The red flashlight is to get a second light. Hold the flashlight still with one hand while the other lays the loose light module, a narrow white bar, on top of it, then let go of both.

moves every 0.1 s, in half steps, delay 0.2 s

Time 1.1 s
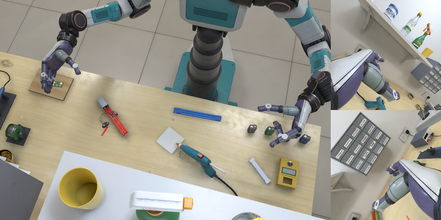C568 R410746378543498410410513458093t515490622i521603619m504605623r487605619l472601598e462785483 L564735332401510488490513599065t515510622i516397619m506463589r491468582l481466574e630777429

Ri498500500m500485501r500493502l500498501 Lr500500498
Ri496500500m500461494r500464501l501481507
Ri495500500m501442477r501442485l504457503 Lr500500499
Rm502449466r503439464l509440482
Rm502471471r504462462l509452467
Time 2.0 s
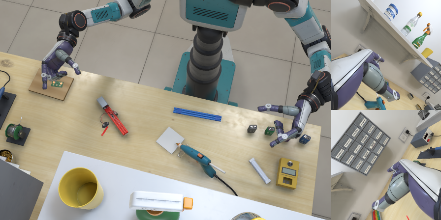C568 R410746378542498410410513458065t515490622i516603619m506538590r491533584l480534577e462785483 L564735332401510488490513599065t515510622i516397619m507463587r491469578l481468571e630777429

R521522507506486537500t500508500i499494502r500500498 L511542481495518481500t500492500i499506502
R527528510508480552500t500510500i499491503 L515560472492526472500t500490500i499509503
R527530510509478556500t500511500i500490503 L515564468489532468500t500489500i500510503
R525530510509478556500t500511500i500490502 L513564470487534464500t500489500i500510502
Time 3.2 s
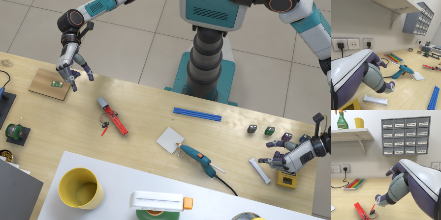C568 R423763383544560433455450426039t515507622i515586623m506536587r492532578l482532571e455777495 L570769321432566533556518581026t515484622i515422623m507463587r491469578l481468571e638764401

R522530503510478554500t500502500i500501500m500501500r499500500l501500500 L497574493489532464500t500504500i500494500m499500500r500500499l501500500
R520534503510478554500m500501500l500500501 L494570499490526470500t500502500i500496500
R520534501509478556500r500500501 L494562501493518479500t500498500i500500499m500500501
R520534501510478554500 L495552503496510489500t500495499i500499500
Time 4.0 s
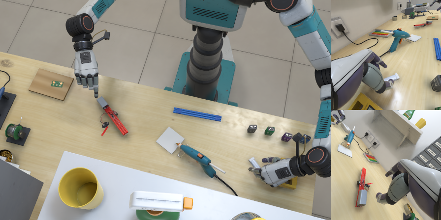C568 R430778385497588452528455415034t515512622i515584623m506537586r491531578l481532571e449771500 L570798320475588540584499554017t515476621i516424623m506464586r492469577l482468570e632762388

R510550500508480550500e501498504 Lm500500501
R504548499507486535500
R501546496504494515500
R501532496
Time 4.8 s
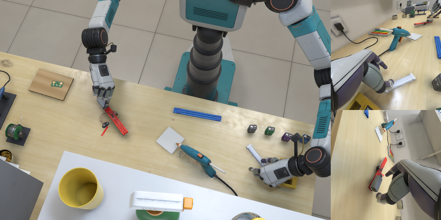C568 R432796384464582456559483421034t515511622i515584623m506537586r491531578l481532571e448770502 L570799320475588540584499554018t515478622i515426623m506464587r492469578l481468571e631763388

hold
L505494519500498500500
L508492538
L509498544500496500500
L508506538
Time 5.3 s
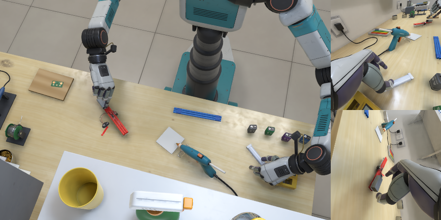C568 R432796384464582456559483421034t515511622i515584623m506537586r491531578l481532571e448770502 L571799324475588540584499555018t515478622i515426623m506464587r492469578l481468571e635762392

L505508521502498502500
hold
L498500500500500500500
L498500500
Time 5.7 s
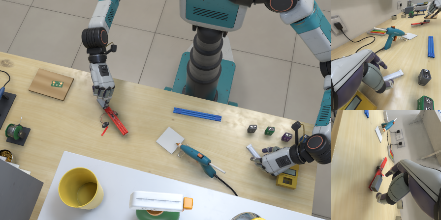C568 R432796384464582456559483421034t515511622i515584623m506537586r491531578l481532571e448770502 L572800329474588539582499557018t515479622i515426623m506464587r492469578l481468571e638762397

hold
R501504496 L502502500
R501508496 L502506500
R503508496 L500508500
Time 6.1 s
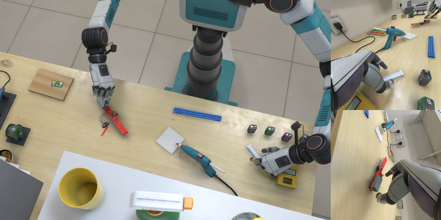C568 R432796384464582456559483421034t515511622i515584623m506537586r491531578l481532571e448770502 L572800329474588539583499556018t515479622i515426623m506464587r492469578l481468571e637762397

R502510498500502500500 L500508500
R503510496 L500506500
R503510496 L498506500
R502510498 L498508502
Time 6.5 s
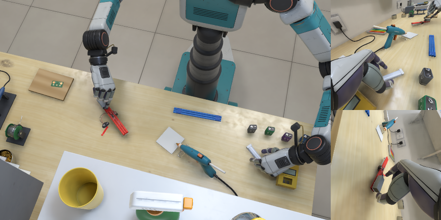C568 R432798383464582456558483420034t515511622i515584623m506537586r491531578l481532571e449771501 L572802329474588539582499557018t515479622i515426623m506464587r492469578l481468571e637763397

R502512500 L500508502
R500510500 L500508502
R500510500 L500506500
R500508500 L500506500
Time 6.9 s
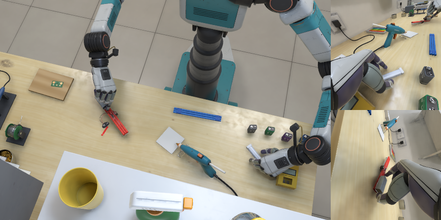C568 R432801382464582456558483420034t515511622i515584623m506537586r491531578l481532571e450771501 L572804329474588539583499557018t515479622i515426623m506464587r492469578l481468571e637764397

R500508500 L500506502
R499504504 L501504504
R500496500 L500498502
hold
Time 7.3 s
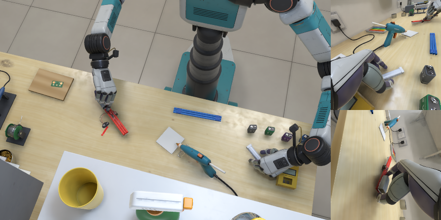C568 R432802383464582456558483420034t515512622i515584623m506537586r491531578l481532571e450772501 L572805329474588539583499556018t515478621i515426623m506464587r492469578l481468571e636764397

hold
hold
R500498498
R500498498
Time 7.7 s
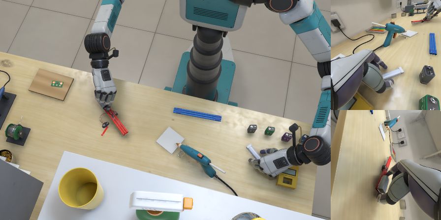C568 R432802382464582456558483420034t515512622i515584623m506537586r491531578l481532571e450772501 L572804329474588539583499556018t515478622i515426623m506464587r492469578l481468571e636764397

R500500502t500504500i500498500 L500500502t500497500i500503500
R499504504500500498500t500507500i500494500 L500502502498500498500t500494500i500507500
R500504502t500510500i500491500 L502504500t500490500i501510499
R500504500500500500500i500495500 L500504500500500500500t499489500i501511499
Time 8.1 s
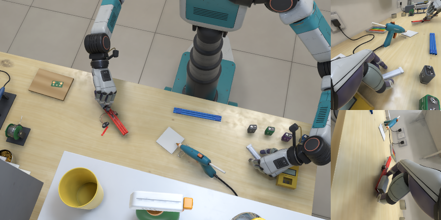C568 R432802382464582456558483420031t515513622i515583623m506537586r491531578l481532571e450772500 L572805329474588539582499557016t515477622i515428623m506464587r492469578l481468571e636764397

R500502500500500502500t500497500i500498500 L500504500t498490500i500504500
Rt501502499i501492500m500499498r500499498l501500498 Lt498497500
R500502500t501508498i501486499m500498496r500499496l502499496 Lt498497498i500501500m500500499r500500499l501500499
Rt501512497i502484498m500498496 Lt499492496i501508498m500501496r500501496l501500497
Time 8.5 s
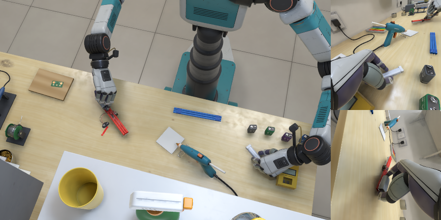C568 R432803382464582456558483420026t515517622i515579623m506537586r491531578l481532571e450771501 L572805329475589539582499557004t517469623i515436622m506464587r492469578l481468571e636764397

Rt501513497i502483498m500498496r500499496l502500496 Lt499487495i502513497m500502496l502501496
Rt501515497i502483498m500498496r500499496l502500496 Lm500502496r500501496l502501496
Rm500499496r500499496l501499496 Li502512497m500502496r500501496l502500496
Rm500499496r500499496l501499496 Lm500502496r500501496l502501496
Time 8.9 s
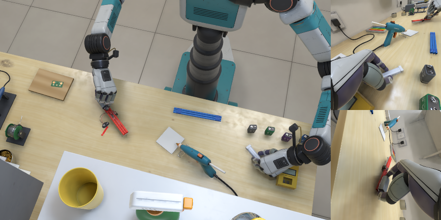C568 R432802382464582455558482421023t515517622i515576623m506534582r492530574l483531565e450771501 L572805329475589539582499557002t517468621i516437622m506465583r492469575l482469567e636764397

Rm500499496r500499496l501499496 Li502512497m500501496r500501496l501501496
Rm500499496r500499496 L498492502m500501496r500501496l501501496
Rm500499496r500499496l500500498 L496472501m500501496r500501496
Rm500499496r500499496 L487446504t500492498i501507499m500501496r500501496l500500498
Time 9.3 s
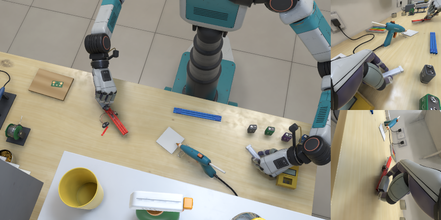C568 R432803382464582455558482421022t515518622i515576623m507533577r492529570l484530560e450771501 L572805329475589539582499557001t517468621i516438622m507467579r492471571l484470562e636764397

L472428508t500496499i500503499m500501496r500501496
Rm500500497r500500497l500501499 L453422513t501496499m500500497r500500497l500499499
L431426515498500500500t501495499i500506499
L416436517t501493498i501508499m500499498r500500497
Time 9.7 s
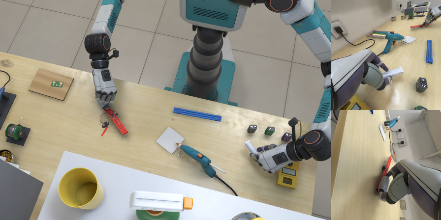C568 R432802382464582456558482421022t515517622i515576623m507532572r492528567l483530558e450771501 L567792330475589539582499557001t515468621i516437622m507468574r492472568l483470559e638761396

Rm500500499r500501498 L408446518498500500500t501491497i501509498m500499498l500499499
L406454522498498498500t501492498i501506499m500500498r500500497
L403462523496498497500t501493498i501505499
L401470525t501495498i500504499r499499498l501500501
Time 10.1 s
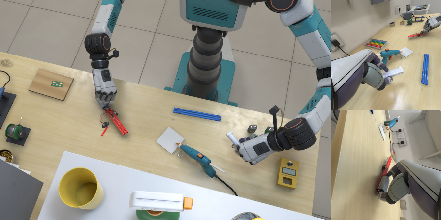C568 R432802382464582456558482421022t515517622i515576623m507532570r492528565l483531557e450771501 L549779334476590537582499557001t516469622i516438622m507467571r492472565l483469557e633761389

L397478524498500500500t501496499m500500501
L395484522496500499500m500500502r499499500l501500502
L393488522t501494498e414522466
L393492524498498500500l501500502e409522472
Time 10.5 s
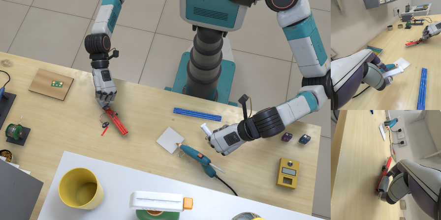C568 R432802382464582456558483421022t515517622i515576623m507532570r492529565l483531557e450771501 L526773339477591535582499557001t516469622i516437622m507468571r492471565l483469557e621765379

L395496524496498497500t500495498i500503499m500500501l501500502
L397498524t501494498i501505499r500500499
L397502524496500499500t501493498i501508498m500500499r500500498l501500501
L395508524496498499500t500492498i501509498m500500498r500500497l501500500
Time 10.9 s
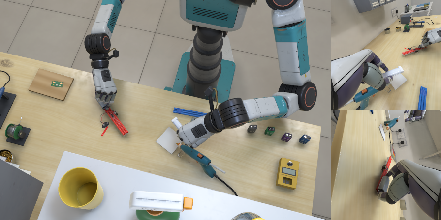C568 R432802382464582456558482421022t515517622i515576623m507532570r492529565l483531557e450771501 L503772344478592533582499558001t516468621i516437622m507468573r492471566l483469558e601769372

L395512526t501490497i502511497l500500499
L395516526498500500500t501488496i502511497m500500498e418496493
L397522524496500499500t501487496i502512497e427484487
Rt500514497r499500498l501500500 L404532521496498499500l501500500e432490495
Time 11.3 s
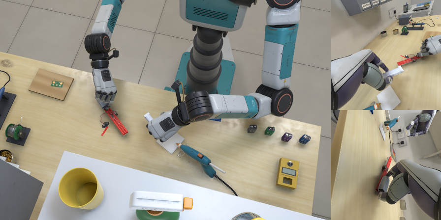C568 R432802382464582456558482421022t515517622i515576623m507532570r492529565l483531557e450771501 L480774350479593531581499558001t517468621i516438622m507467571r492471565l483469557e581770370

L410542520
L422548520498498500500t501489496
L443548515
L462546508
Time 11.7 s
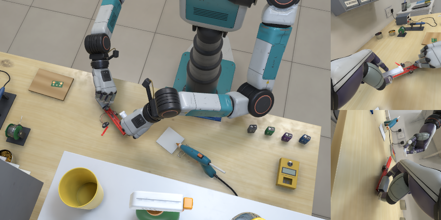C568 R432803382464582455558482421022t515517622i515576623m507532570r492529564l483531556e450772501 L459782354480593530581499559000t517467621i516437622m507467570r492471564l483469557e565768369

L475542504
L486532502t501491497i501510497m500500499
L494516501t500496499i500506499
Lt500497499i500504499m500500501l501500502
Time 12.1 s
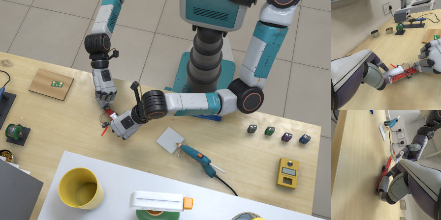C568 R432803382464582455558482421022t515517622i514576623m507532570r492528564l483531556e450772501 L451792356480594529581499559000t517468621i516437622m507467570r492471564l483469556e558770373

Lm500500502
Lt501494499i501507499m500500503r499500500l501500503
L502502500t501493499r500500501
L502506502498500500500
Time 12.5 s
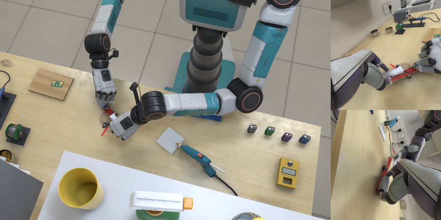C568 R432803382464582455558482420022t515517622i515576623m507532570r492528564l483531556e450772501 L450793356480594529581499559001t517469621i516437622m507467571r492471564l483469557e558771374

L501510504496500497500
L499510504
L499510504498498498500
L500510502
